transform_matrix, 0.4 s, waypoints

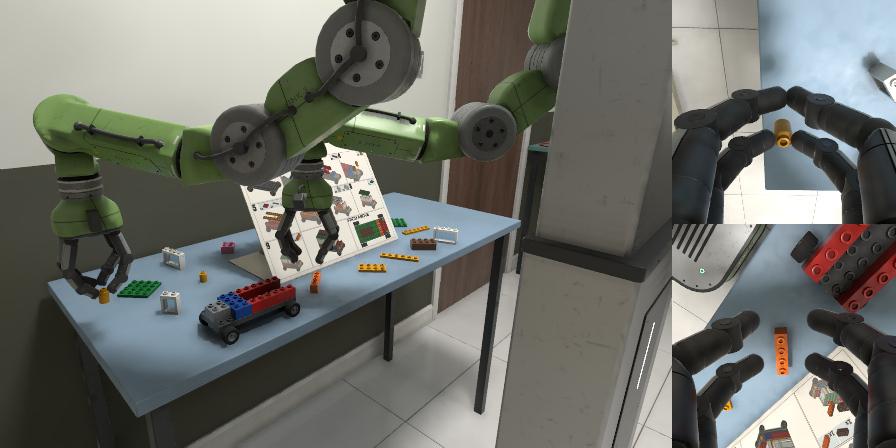R 353 93 104, 0 1 -100, 76 65 1, 32, tips 19 -24 147, 18 24 147, -18 23 147, -18 -24 147. L 493 425 100, 0 0 -100, -1 -100 0, 0, tips 19 8 145, 18 -5 144, -18 -14 146, -18 13 146. Base. Camera -237 587 413, 69 -66 -31, -69 -72 0
right matrix: -0.652 0.758 0.003 0.353 0.758 0.652 0.006 0.093 0.003 0.006 -1.000 0.104; gripper: 0.032; thumb: 0.019 -0.024 0.147; index: 0.018 0.024 0.147; middle: -0.018 0.023 0.147; ring: -0.018 -0.024 0.147
left matrix: 1.000 -0.005 0.001 0.493 -0.005 -1.000 0.000 0.425 0.001 0.000 -1.000 0.100; gripper: 0.000; thumb: 0.019 0.008 0.145; index: 0.018 -0.005 0.144; middle: -0.018 -0.014 0.146; ring: -0.018 0.013 0.146
base: 0.000 0.000 0.000

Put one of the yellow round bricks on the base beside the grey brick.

right matrix: -0.838 0.546 -0.005 0.358 0.546 0.838 0.000 0.054 0.004 -0.003 -1.000 0.104; gripper: 0.034; index: 0.018 0.025 0.147; middle: -0.018 0.025 0.147; ring: -0.018 -0.025 0.147
left matrix: 1.000 -0.005 0.001 0.486 -0.005 -1.000 0.000 0.410 0.001 0.000 -1.000 0.100; thumb: 0.019 0.007 0.144; index: 0.018 -0.003 0.143; middle: -0.018 -0.005 0.143; ring: -0.018 0.004 0.143
